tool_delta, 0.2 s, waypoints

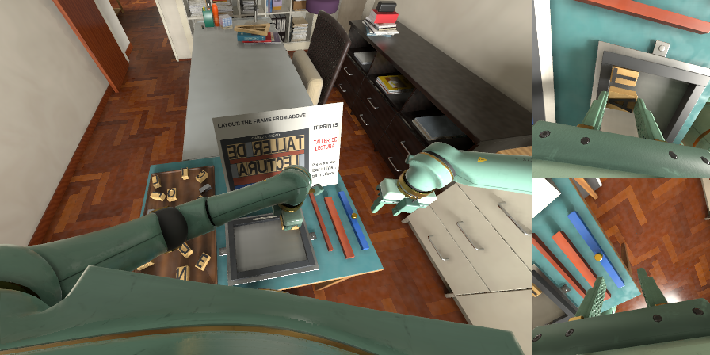R 345 524 246, 0 100 0, 99 0 -13, 50. L 62 592 243, 0 100 0, 17 0 -99, 41. Base. Camera 654, 0 83 56, 100 0 0

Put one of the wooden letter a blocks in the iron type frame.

R500500500 L500501511500500500490 B500500500
